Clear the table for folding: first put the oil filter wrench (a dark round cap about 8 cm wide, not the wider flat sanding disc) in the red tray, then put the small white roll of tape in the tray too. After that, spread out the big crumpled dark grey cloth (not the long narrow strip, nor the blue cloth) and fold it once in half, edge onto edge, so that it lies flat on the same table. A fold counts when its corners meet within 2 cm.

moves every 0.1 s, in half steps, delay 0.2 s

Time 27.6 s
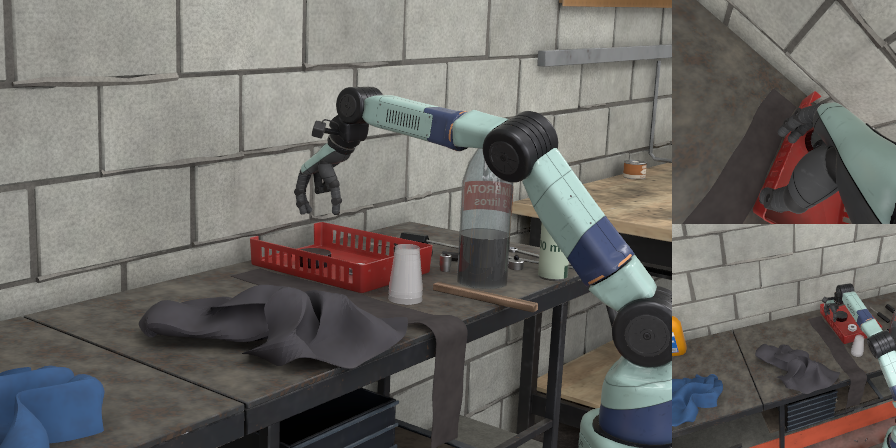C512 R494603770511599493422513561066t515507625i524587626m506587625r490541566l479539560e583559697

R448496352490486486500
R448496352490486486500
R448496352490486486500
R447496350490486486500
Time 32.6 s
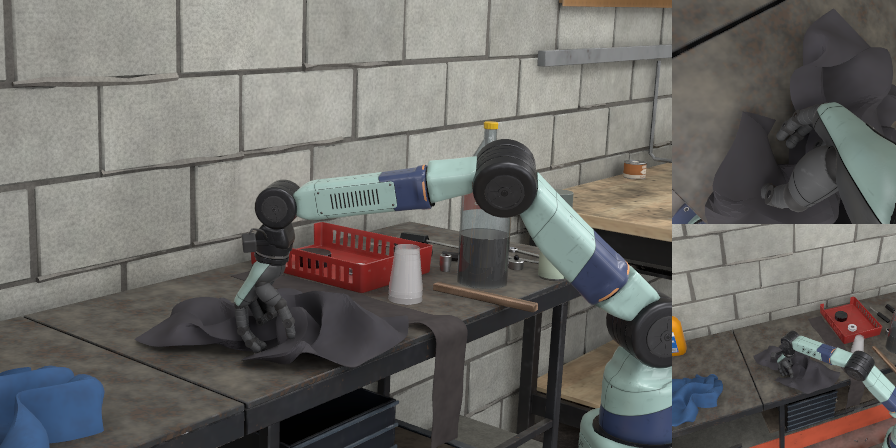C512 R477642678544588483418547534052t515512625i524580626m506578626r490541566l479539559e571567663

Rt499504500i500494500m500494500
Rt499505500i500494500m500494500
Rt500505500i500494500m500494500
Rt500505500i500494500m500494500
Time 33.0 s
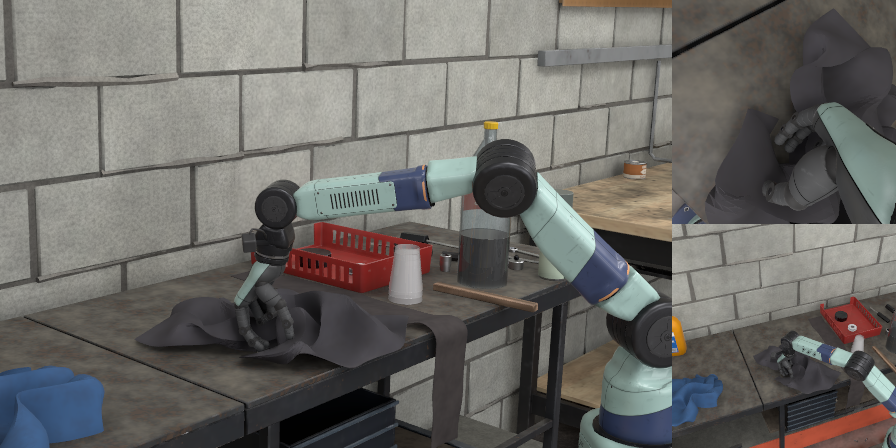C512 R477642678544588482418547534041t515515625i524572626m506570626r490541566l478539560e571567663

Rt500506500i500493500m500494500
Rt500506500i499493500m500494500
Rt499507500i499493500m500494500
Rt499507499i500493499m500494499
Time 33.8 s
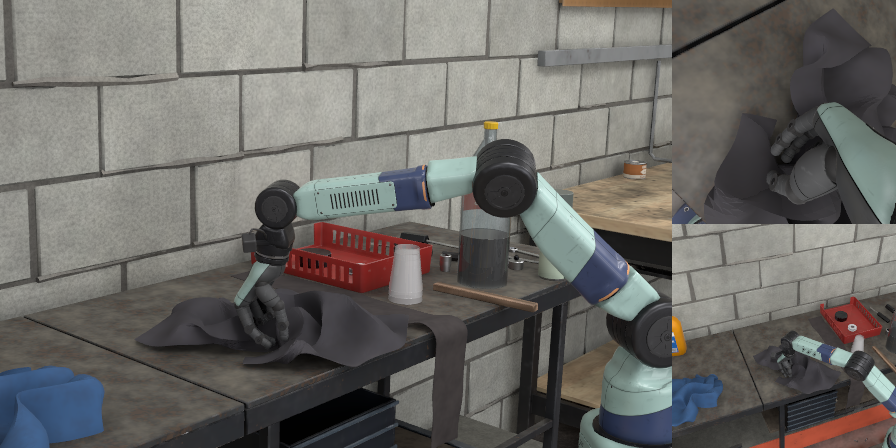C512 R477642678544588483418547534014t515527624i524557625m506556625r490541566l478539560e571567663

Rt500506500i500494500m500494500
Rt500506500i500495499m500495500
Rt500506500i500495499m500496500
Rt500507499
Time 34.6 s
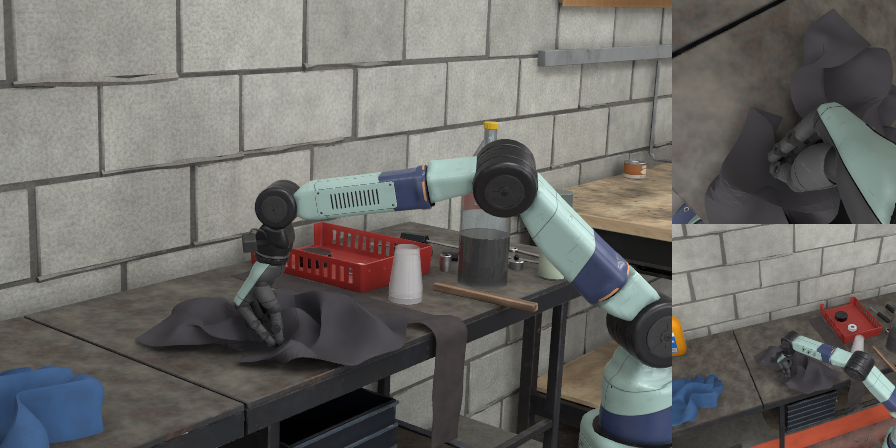C512 R477642678543588482418547534000t515538625i524548625m506547626r490541566l478539560e571567663

Rt501517494i497493497m499493496r500500499l501500499
Rt503531485i494486494m498485491r500500497l501500497
Rt505544475i492480490m497480486
Ri492481490r500500497l501500497
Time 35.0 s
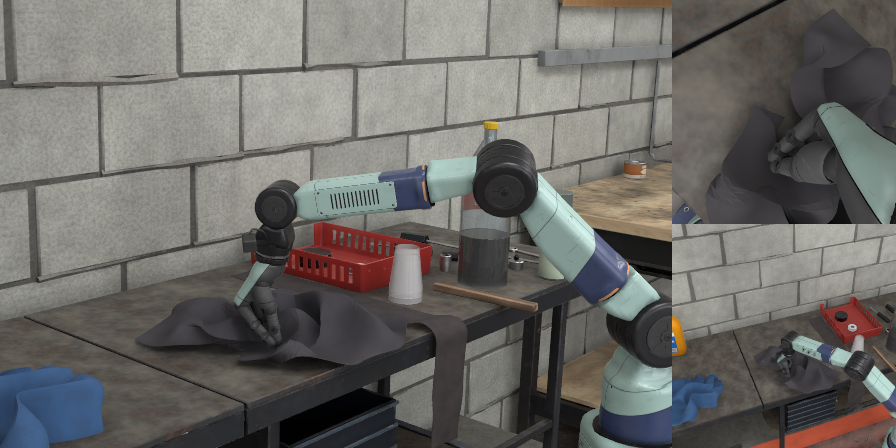C512 R477642678544588482418547534000t515542626i524548625m506548626r490541566l479539559e571567663

Rt505539478i491482491r500500497l500500498
Ri492482490r500500497l500500498
Rt505537478r500500497l500500498
Rr500500497l500501498
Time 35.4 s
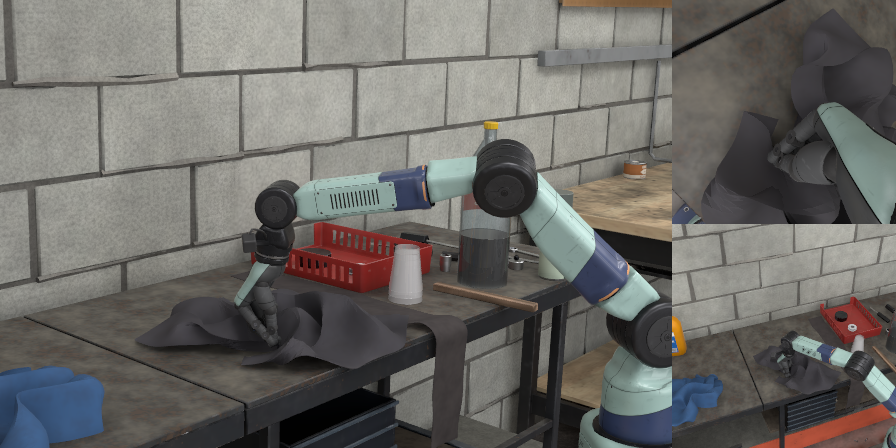C512 R477642678543588483418547534000t515547624i524547625m506546625r490540562l479540556e571567663

R501502496501496504500t505534480i493484491m498484489r500500498l500500499
R503502486504488514500t502517491i497494497m499496495r500500502l501500502
R504504478506478525500t500494499i500508501m500511501r500500504l500499504
R506504472508472531500t500484501i500515502m501514501
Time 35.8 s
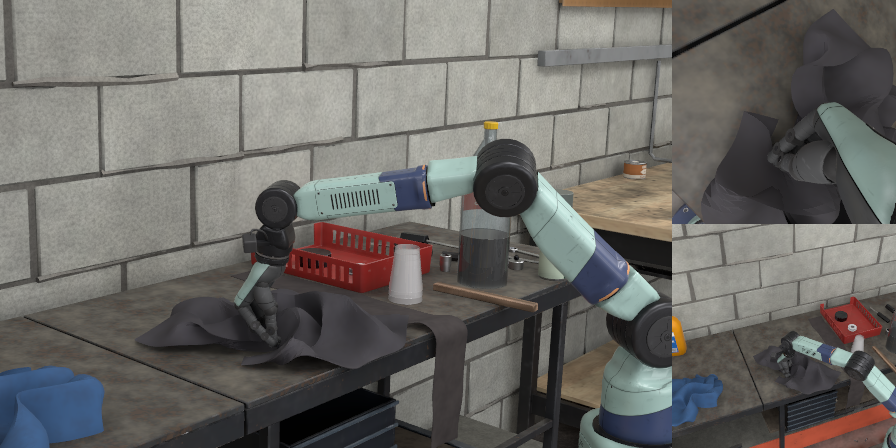C512 R477643677543589483418546533000t515548624i524547625m506546625r490540559l479540554e571566662

R506506470510470533500i500510501m501512501
R506506470509470535500i499507500m501509501r500500502l500500502
R506510470507472534500t500494501m500507501
R505514474507474534500t500496500r500500502
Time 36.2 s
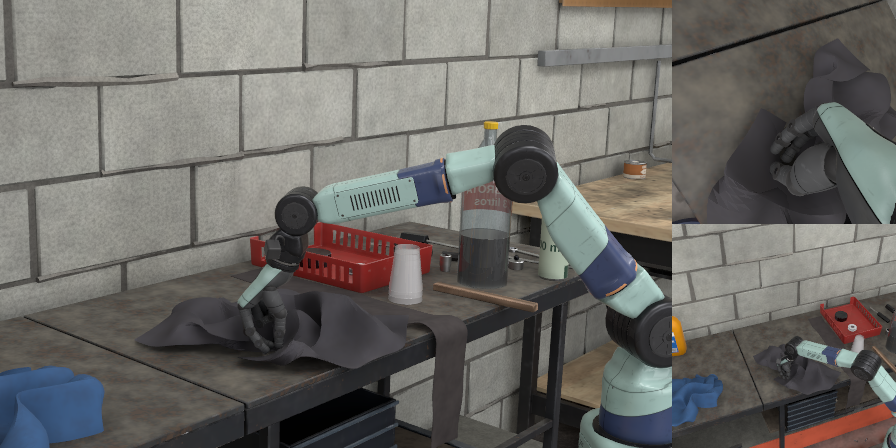C512 R478643674530595492407531522009t515535624i525560626m506558625r490540563l478539558e578560660

R504520476506476530500t500496500m500505501r500500502
R502526475503478527500
R497526467502480520500i500501500m501505502
R490522450499480515500m501506503
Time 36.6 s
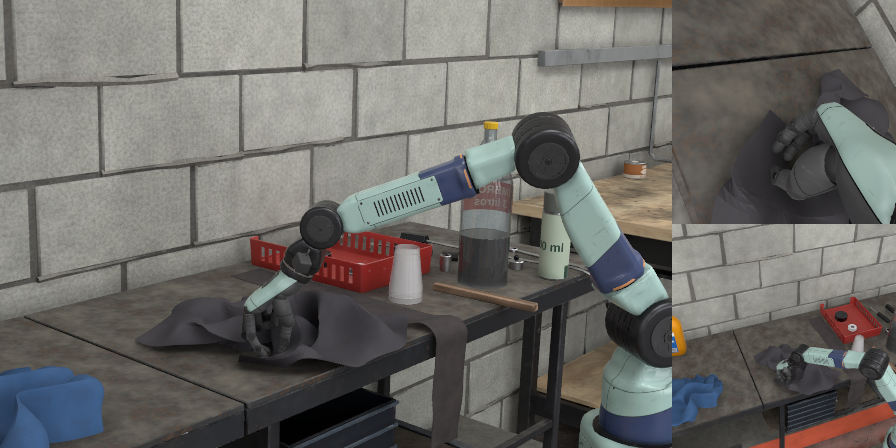C512 R477645670512599499401512509013t515532624i524561626m506560624r490540565l478539559e586554660

R482518432499478508500m501507504
R479516421499476504500i500499500
R476516417497476501500t501505499i500497499m500503502r500500499
R477516415497476501500t501510497i499495498m500500501r500500497l501500498
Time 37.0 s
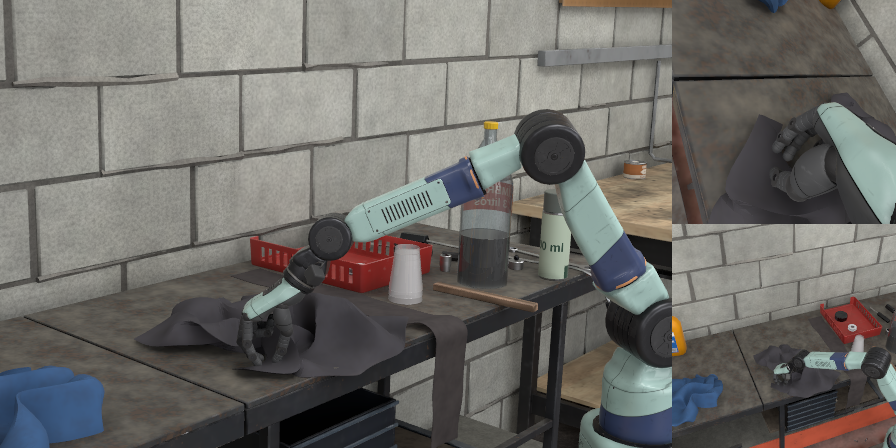C512 R475647663503600501400503497014t514531624i524561625m506559623r490540566l478539559e588553661

R477516415497476503500t502512497i499494498m500499500
R475512415499474504500t501508498r500500497l501501497
R474510417497476501500t499492503i501506502m501509505r500500502l500500502
R474508417497478501500t499490503i501509502m501511506r500500502l500500502
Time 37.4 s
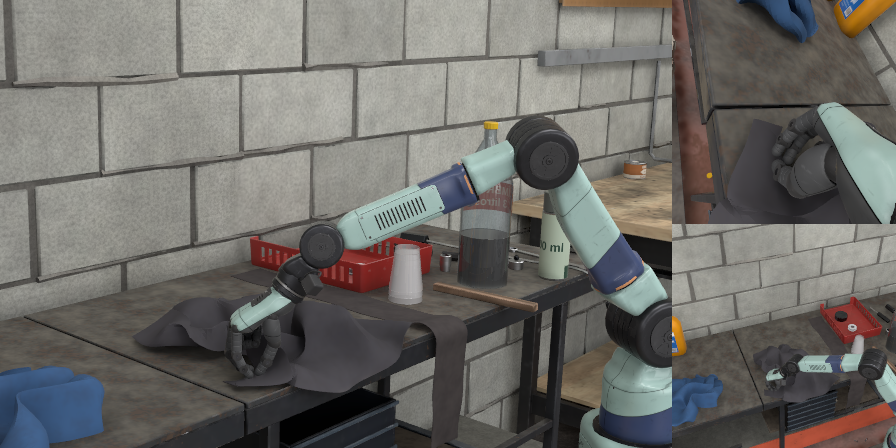C512 R471647648501600501402501482000t516542621i523555623m506553620r490540563l479539557e584556660

R476508417498480499500i501510503m501513507
R477510415498482499500t500496501i501508502m501512506r500500501l500500501e473530474
R477510415499482497500t500495501m501511504
R477512415499482497500t500493502m501510504
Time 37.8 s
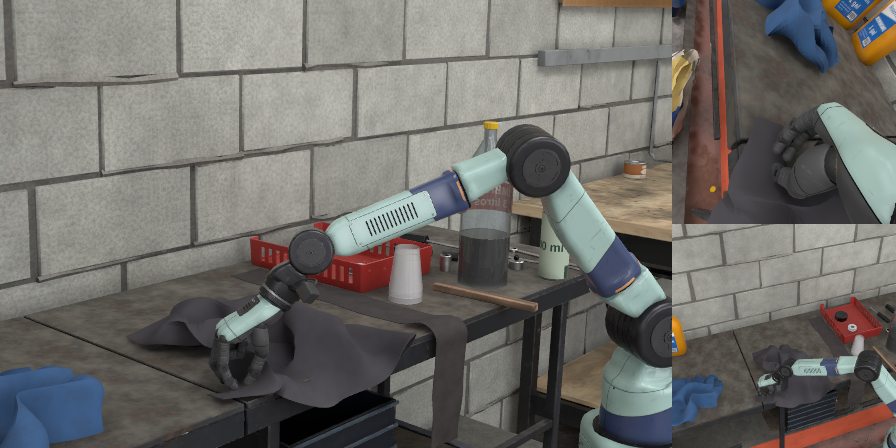C512 R467647635499600501404500471009t515536623i523560625m506560625r490540565l479539559e580559658

R478512418501482498500t500492502i501507502
R481512423501484498500t500491502
R484512437501488498500t499490502i501506502m501509503
R491514461499492497500t499490502
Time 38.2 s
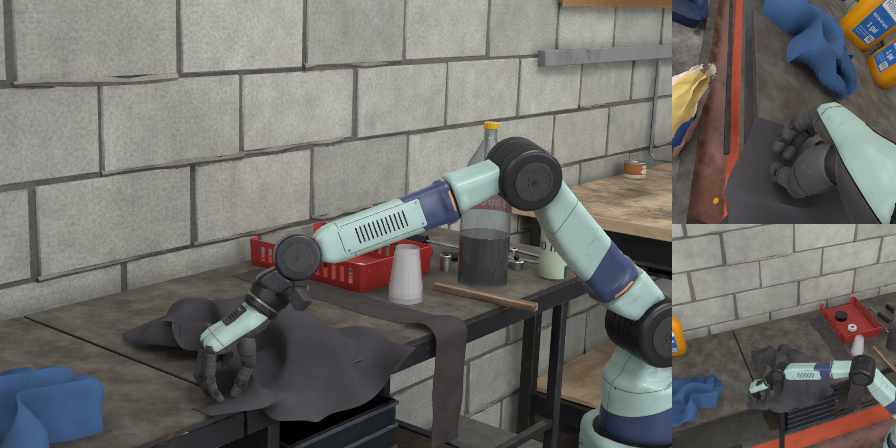C512 R463647624499600501407500463010t516536623i523562625m506561625r490540566l479539559e577563654

R496514482t499490502
Rt499490502i501505501
Rm500507502
Ri501504500
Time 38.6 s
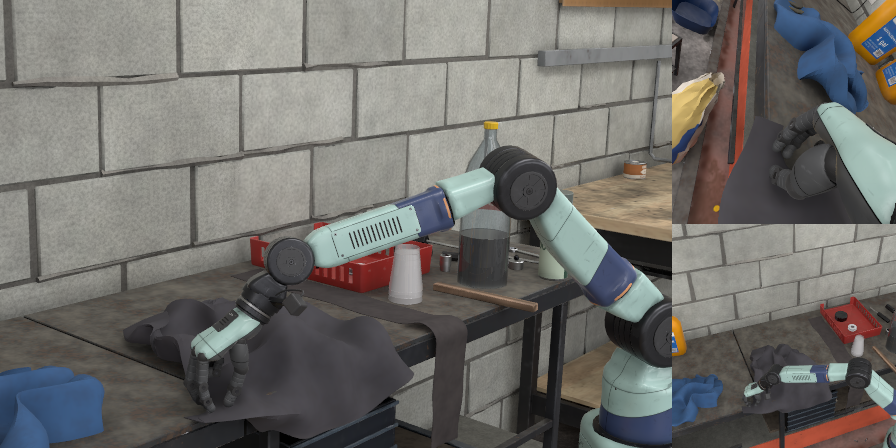C512 R461647617499600500409499459016t515532624i524563626m507563626r490540566l479539559e574566652

R502514501t500498500m500506502
Rt501500500i501502500m500504502
Rt501502499i501501500
Rt501503499m500503502
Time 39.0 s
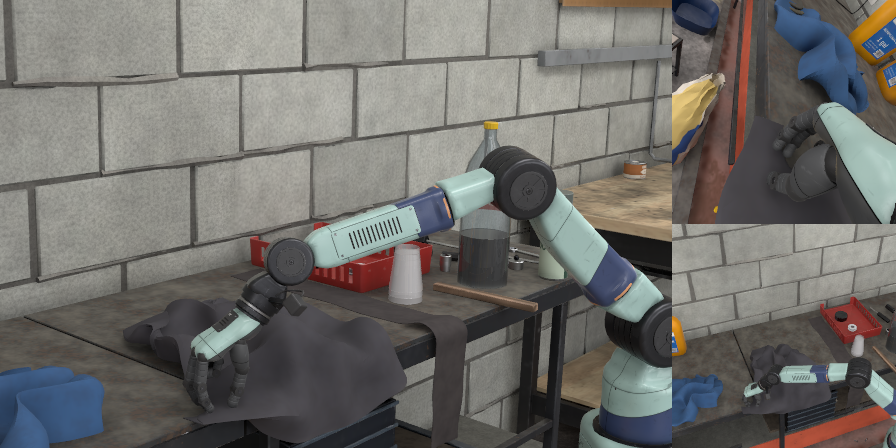C512 R461647617499600500409499458024t514526625i524565626m507565626r490540566l479539559e574566652

Rt501504499i501500500
Rm500502502
Rt500503500i500499501
Rt500503500
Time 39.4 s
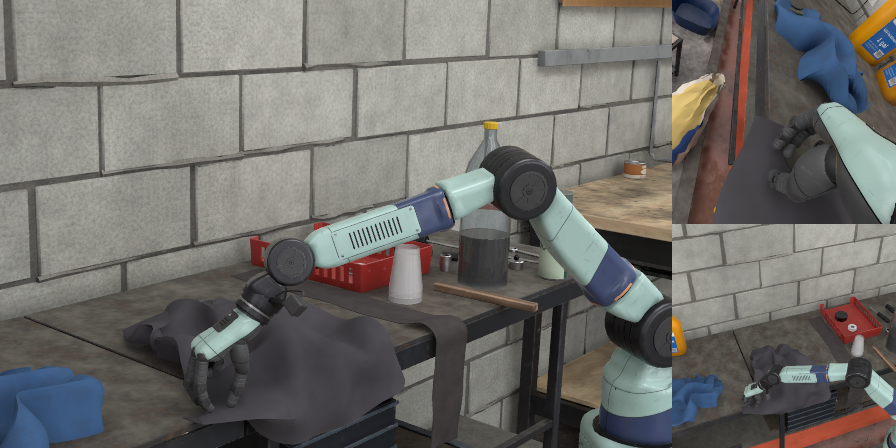C512 R461647617499600500409499458020t515529624i525564625m507564626r490540566l479539559e574566652

Ri499498500m500502501
Rm499502501
Rm500501501
Rm500501501
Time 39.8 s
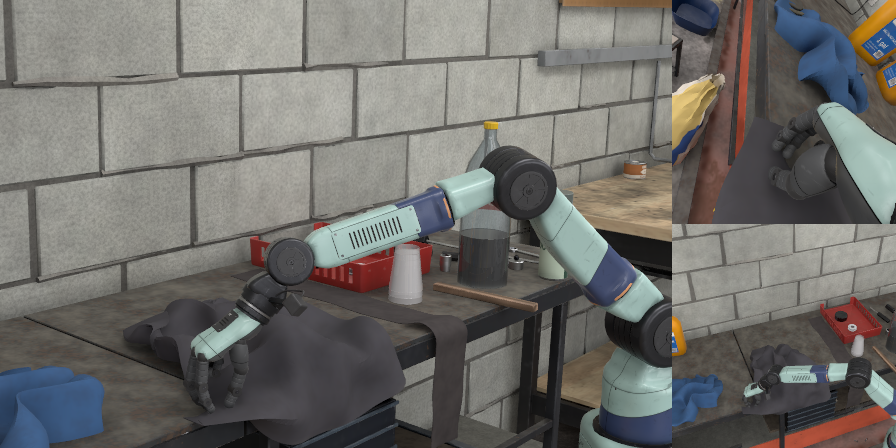C512 R461647617499600500409499458017t515532625i524563626m506563626r490540566l479539559e574566652

Ri500498499
hold
hold
Ri499499500
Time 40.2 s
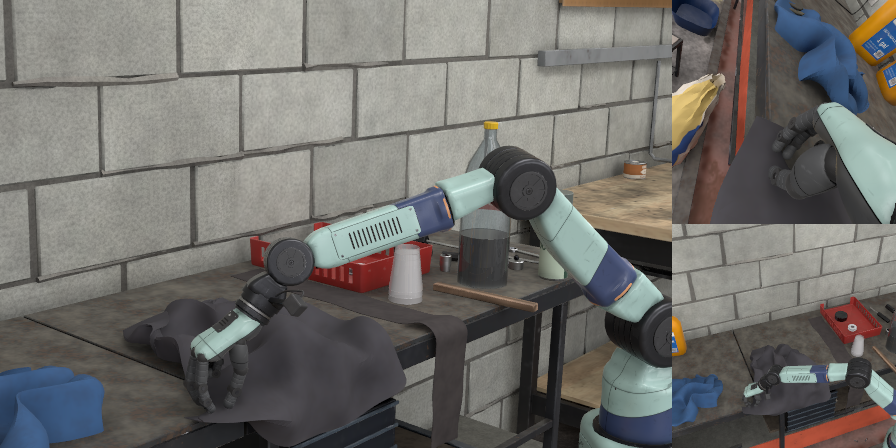C512 R461647617499600500409499458015t515532624i524562625m506562625r490540566l479539559e574566652

hold
hold
hold
hold
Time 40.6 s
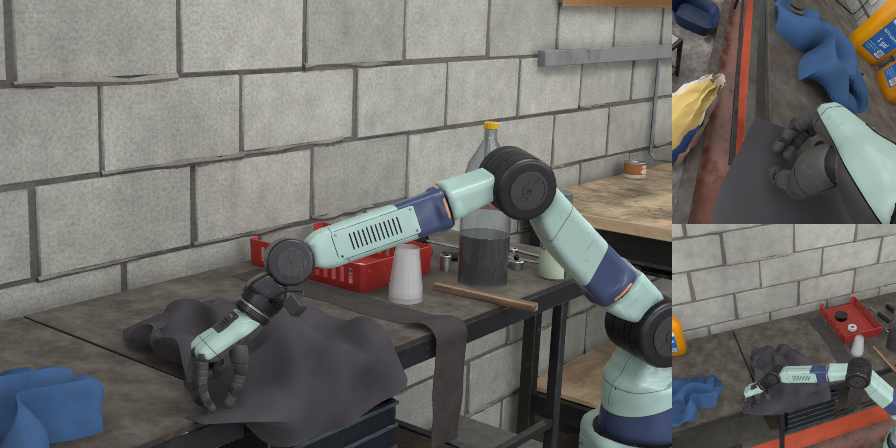C512 R461647617499600500409499458014t515532624i524562625m506562625r490540566l479539559e574566652

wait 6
Rm501503502
hold
hold
Rm500504502
Rt500499500
Ri500500501
hold
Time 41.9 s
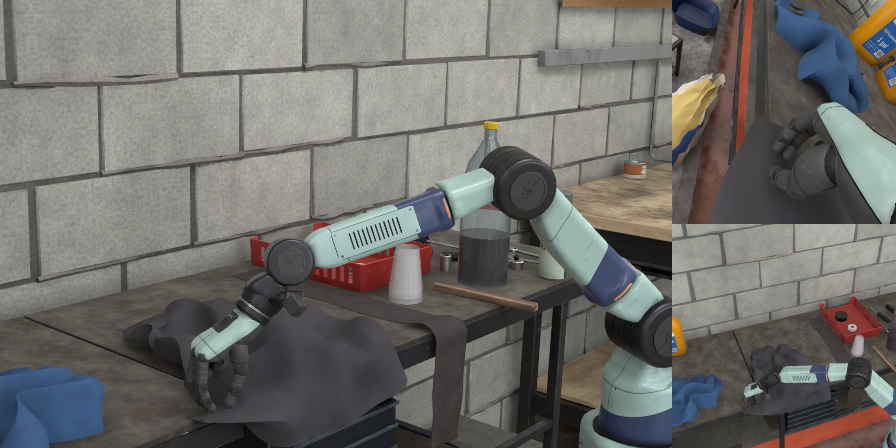C512 R461647617499600500409499458014t515532624i523561625m506561625r490540566l479539559e574566652

hold
Ri501501500
hold
Rm500504501
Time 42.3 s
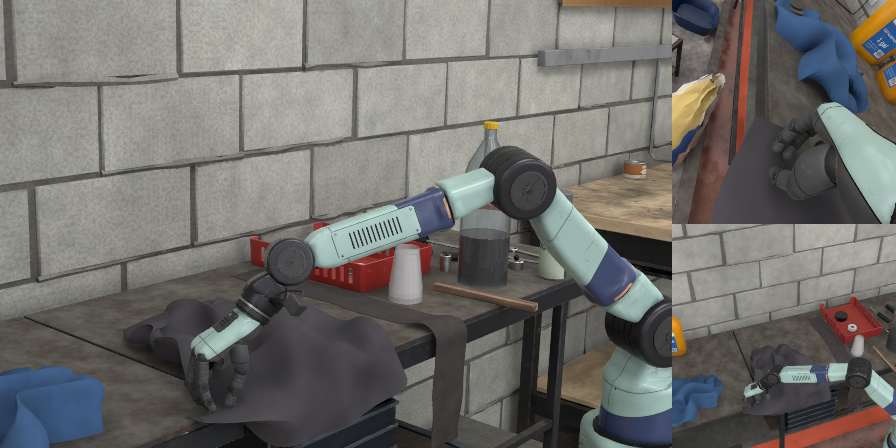C512 R461647617499600500409499458015t515532624i523561626m506562626r490540566l479539559e574566652

Rt499500500
R501500503t499489500i500512500m500516501
R501476503t500475499i500527498m500531499
R501448509501502498500t500465498i499539497m500538498
R500426523500506500500t500478499i499528497m500534495
